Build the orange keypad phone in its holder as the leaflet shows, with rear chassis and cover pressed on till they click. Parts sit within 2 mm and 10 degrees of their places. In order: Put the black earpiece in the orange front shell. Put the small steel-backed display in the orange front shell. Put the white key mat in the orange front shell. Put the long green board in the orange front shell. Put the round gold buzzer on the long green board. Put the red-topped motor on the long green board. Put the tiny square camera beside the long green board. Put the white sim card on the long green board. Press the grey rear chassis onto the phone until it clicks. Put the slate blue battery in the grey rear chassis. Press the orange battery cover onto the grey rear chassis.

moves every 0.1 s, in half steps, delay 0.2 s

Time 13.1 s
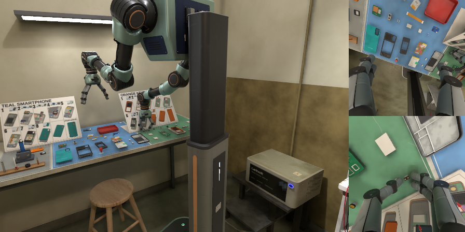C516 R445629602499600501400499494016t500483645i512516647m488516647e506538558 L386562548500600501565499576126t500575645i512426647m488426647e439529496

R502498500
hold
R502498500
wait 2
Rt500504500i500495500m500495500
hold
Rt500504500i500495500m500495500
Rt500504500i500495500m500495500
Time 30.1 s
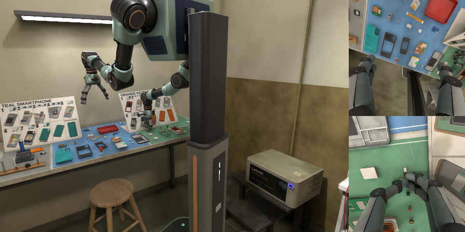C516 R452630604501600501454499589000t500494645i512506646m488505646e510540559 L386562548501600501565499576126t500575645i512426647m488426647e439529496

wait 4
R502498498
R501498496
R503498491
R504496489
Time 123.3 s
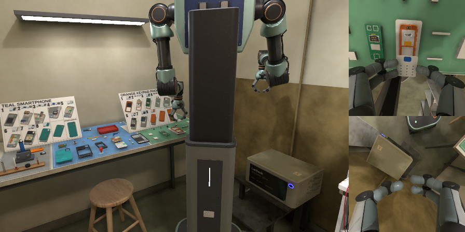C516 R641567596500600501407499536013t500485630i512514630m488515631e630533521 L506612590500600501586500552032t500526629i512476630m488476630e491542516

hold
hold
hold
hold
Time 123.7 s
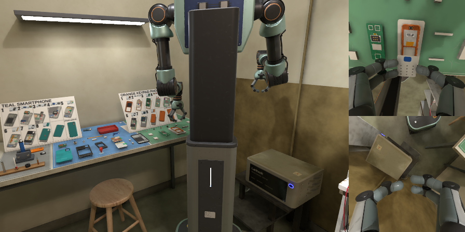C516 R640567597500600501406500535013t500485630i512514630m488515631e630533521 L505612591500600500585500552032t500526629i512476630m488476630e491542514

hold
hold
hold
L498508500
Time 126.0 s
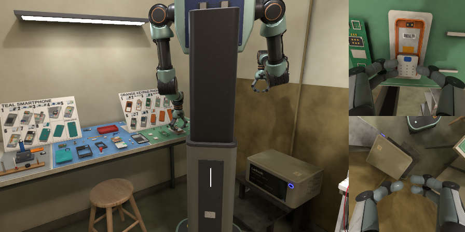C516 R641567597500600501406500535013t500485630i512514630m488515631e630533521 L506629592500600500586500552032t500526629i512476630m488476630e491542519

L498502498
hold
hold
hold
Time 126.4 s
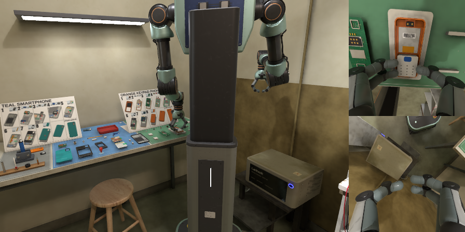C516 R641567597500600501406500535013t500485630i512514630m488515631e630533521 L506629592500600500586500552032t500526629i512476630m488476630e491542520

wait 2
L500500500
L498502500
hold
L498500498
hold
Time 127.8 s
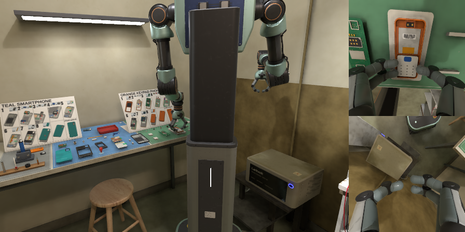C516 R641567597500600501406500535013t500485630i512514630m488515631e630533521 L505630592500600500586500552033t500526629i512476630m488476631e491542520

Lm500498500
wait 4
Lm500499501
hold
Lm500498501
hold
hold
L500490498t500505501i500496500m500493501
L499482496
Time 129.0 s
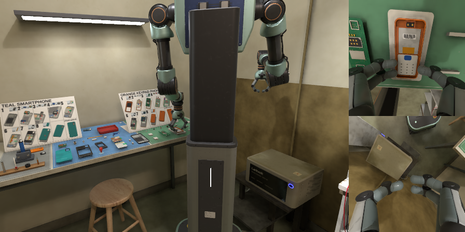C516 R641567597500600501406500535013t500485630i512514630m488515631e630533521 L505630592500600500586500552038t500529629i512474630m488474630e491542520

L491476493t500503500m500496500
L478478489t500499500
L459482486t500499500m500501500
L449486484t500499500
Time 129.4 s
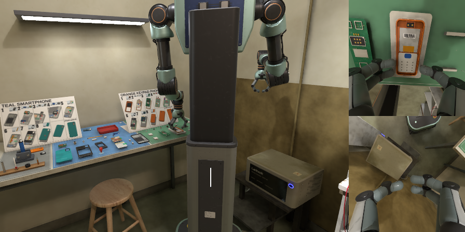C516 R641567597500600501406500535013t500485630i512514630m488515631e630533521 L505627591500600500585500552046t500533630i512471630m488468631e491542518

L447492484m500501500
L451496487
L451500487
L451502487
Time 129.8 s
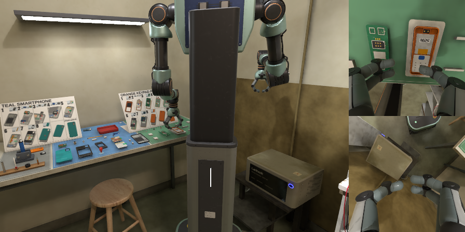C516 R641567597500600501406500535013t500485630i512514630m488515631e630533521 L497624589500600500585500552045t500532630i512470630m488469631e484542514

L453502487
L460504488
L469512493
L476518491
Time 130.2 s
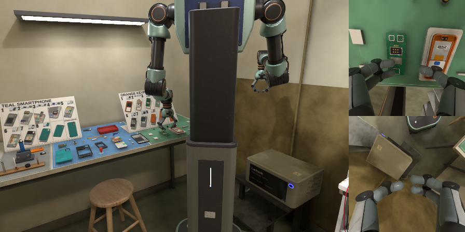C516 R641567597500600501406500535013t500485630i512514630m488515631e630533521 L486625586500600500586500552045t500532630i512470630m488469631e475541512

L485518494
L491516495
L497510496
hold
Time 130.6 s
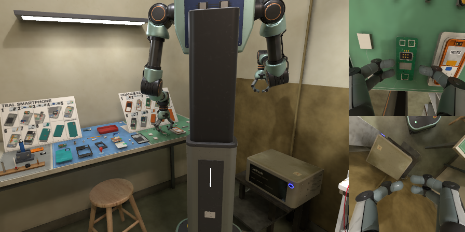C516 R640567597500600501406500535013t500485630i512514630m488515631e630533521 L482627585500600500585500552045t500532630i512470630m488469631e472541512

hold
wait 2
L500500500
L498504500
L498506500500502500500
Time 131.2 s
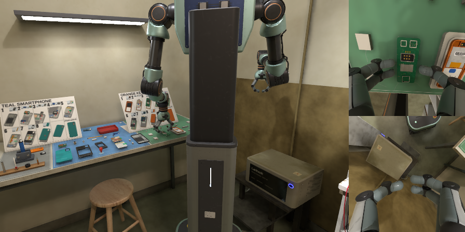C516 R640567597500600501406500535013t500485630i512514630m488515631e630533521 L481629585500600500586500552045t500532630i512470630m488469631e472541512

L498508500
L500508500
L500506500
L500504500
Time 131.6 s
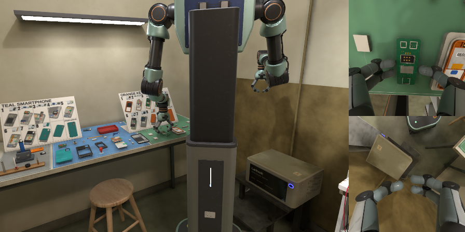C516 R640567597500600501406500535013t500485630i512514630m488515631e630533521 L481631585500600500586500551045t500532630i512470630m488469631e472541513

L498502500
hold
L500500498
hold
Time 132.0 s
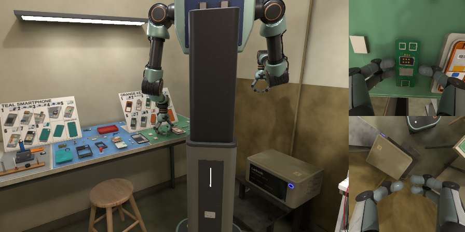C516 R640567597500600501406500535013t500485630i512514630m488515631e630533521 L481632585500600500586500551045t500532630i512470630m488469631e472541514

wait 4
Lt500494500i500505501m500505500
hold
Lt500494500m500505500
Lt500501500i500501500m500502500
Lt500500499i500502499m500502499
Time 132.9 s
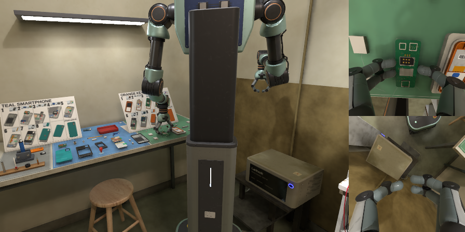C516 R640567597500600501406500535013t500485630i512514630m488515631e630533521 L481632585500600500586500551040t500529630i512472631m488471631e472541514

Lt500499499i500503499m500502499
hold
L500500498t500497499i500503499m500502499
hold
Lm500502500
hold
Lm500502500
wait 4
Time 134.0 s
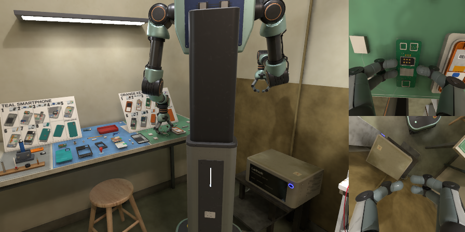C516 R641567597500600501406500535013t500485630i512514630m488515631e630533521 L481632585500600500586500551035t500527629i512475630m488475630e472541514

L500494498
L497488496
R500498498 L498484498
L500484498
L502484500
L500484500
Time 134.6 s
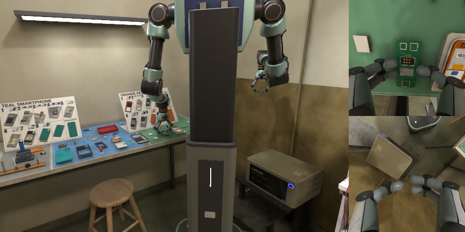C516 R640567597500600501406500535013t500485630i512514630m488515631e630533521 L480631585500600500586500551035t500527629i512475630m488475630e472541513

L500490500
hold
hold
hold
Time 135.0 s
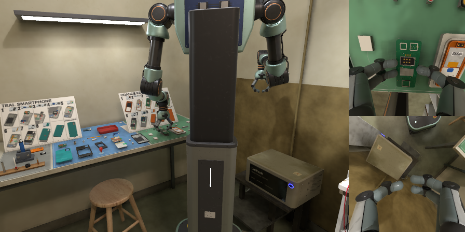C516 R641567597500600501406500535013t500485630i512514630m488515631e630533521 L481628585500600500586500551035t500527629i512475630m488475630e471540513

hold
L509494503
L517492507
L529492516
L533494519
L538494521
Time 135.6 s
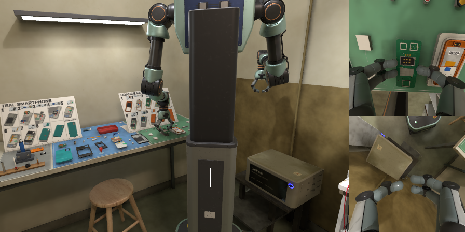C516 R640567597500600501406500535013t500485630i512514630m488515631e630533521 L482627586500600500586500551035t500527629i512475630m488475630e472541513

L538494521
L537496519
L537496519502498500500
L539496518
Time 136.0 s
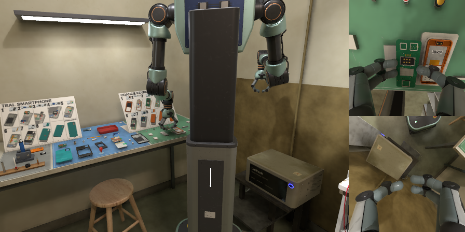C516 R641567597500600501406500535013t500485630i512514630m488515631e630533521 L489626590500600500586500551035t500527629i512475630m488475630e479542517

L535498519
L531502517
L524506514
L518508509
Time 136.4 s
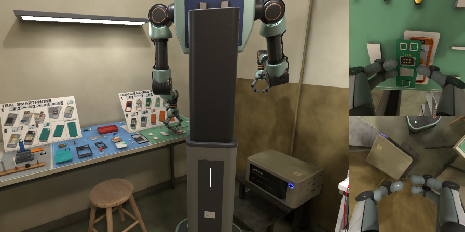C516 R641567597500600501406500535013t500485630i512514630m488515631e630533521 L497626594500600501586499552035t500527629i512475630m488475630e485542521

L511506508
L507502503
L502500500
hold
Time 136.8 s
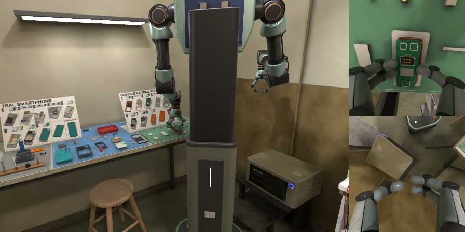C516 R641567597500600501406500535013t500485630i512514630m488515631e630533521 L502628598500600501585499552035t500527629i512475630m488475630e488541525

hold
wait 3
L500502498
L500506500
L500508500
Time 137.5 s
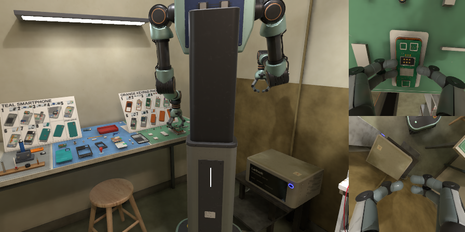C516 R641567597500600501406500535013t500485630i512514630m488515631e630533521 L502628598500600501585499552035t500527629i512475630m488475630e489541525

L498506498
hold
hold
L500500498
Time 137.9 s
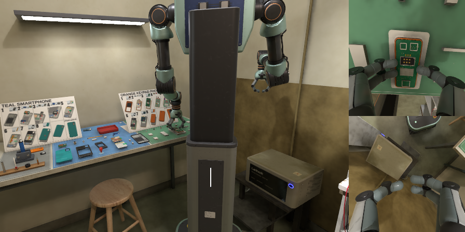C516 R641567597500600501406500535013t500485630i512514630m488515631e630533521 L502630598500600501585499552035t500527629i512475630m488475630e489541526

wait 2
Li500502500m500502500
Lt500499500i500499500m500499500
Lt500502500i500497500m500497500
Lt500503500i500496500m500496500
Lt500504501i500496501m500496501
Li500496501
Lt500502501m500497501
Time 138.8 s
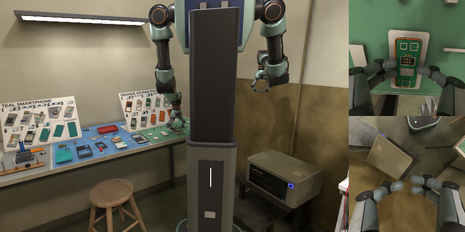C516 R641567597500600501406500535013t500485630i512514630m488515631e630533521 L502630598500600501585499552037t500528629i512474630m488474630e489541526

Li500497501
Li500497501m500497501
Lt500499499
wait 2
Li500500501
Li500501500m500498502
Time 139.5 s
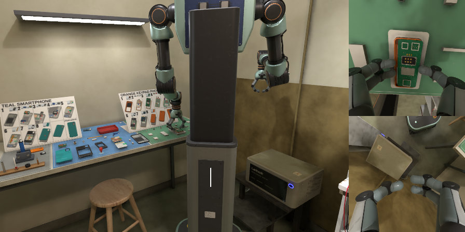C516 R641567597500600501406500535013t500485630i512514630m488515631e630533521 L502630598500600501585499552042t500531630i512471630m488471630e489541526

hold
Li500501499
Lm500497502
hold
hold
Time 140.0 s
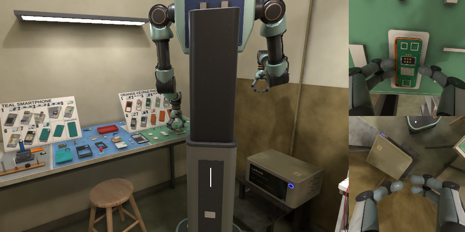C516 R641567597500600501406500535013t500485630i512514630m488515631e630533521 L502630598500600501585499552042t500530629i512471630m488471630e489541526

Lt500495500i500505500m500504501
L498502498
Li500501500m500504500
Lt500501500m500500499
Lt500500499i500501499m500500499
Lt500499500i500503499m500501500
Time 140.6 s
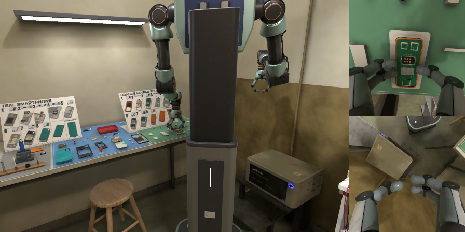C516 R641567597500600501406500535013t500485630i512514630m488515631e630533521 L502630598500600501585500552035t500526629i512474631m488474630e489541526

hold
hold
Lt500499500m500502500
Lt500499500i500504499
hold
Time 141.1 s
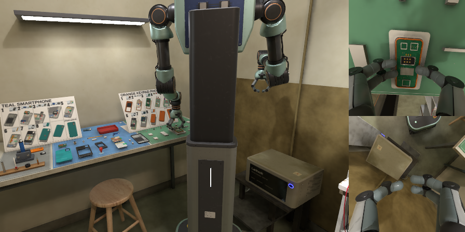C516 R641567597500600501406500535013t500485630i512514630m488515631e630533521 L502630598500600501585499552033t500525628i512473630m488476629e489541526

Lt500499500
hold
Lt500499500
Lm500501500
hold
Lt500499500i500504499
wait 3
Lt500503501i500501500m500498501
Lt500505501i500499500m500496501
Lt500506501i500498500m500495501
Lt500506501m500495501
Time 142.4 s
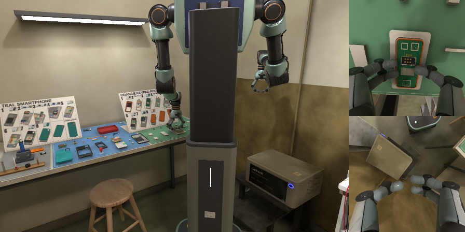C516 R641567597500600501406500535013t500485630i512514630m488515631e630533521 L502630598500600501585499552030t500523628i512474630m488477629e489541526

Lt500505501i500499500m500496501
Lt500504501m500496501
Lm500496502
hold
